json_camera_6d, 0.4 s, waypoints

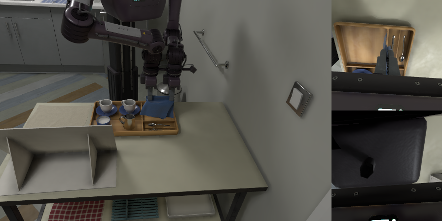R -74 -63 1106, -7 81 58, 10 58 -81, 3. L 27 -62 1118, -7 81 58, 10 59 -80, 3. Base. Camera 758, 7 -81 -58
{"right": {"position": [-0.074, -0.063, 1.106], "rotation": [0.992, -0.001, 0.123, 0.100, 0.584, -0.806], "gripper": 0.003}, "left": {"position": [0.027, -0.062, 1.118], "rotation": [0.993, 0.000, 0.118, 0.095, 0.586, -0.805], "gripper": 0.003}, "base": [0.000, 0.000, 0.000]}

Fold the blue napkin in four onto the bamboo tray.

{"right": {"position": [-0.074, -0.063, 1.106], "rotation": [0.993, 0.004, 0.118, 0.093, 0.584, -0.806], "gripper": 0.004}, "left": {"position": [0.028, -0.061, 1.118], "rotation": [0.994, 0.003, 0.112, 0.089, 0.587, -0.805], "gripper": 0.001}, "base": [0.000, 0.000, 0.000]}
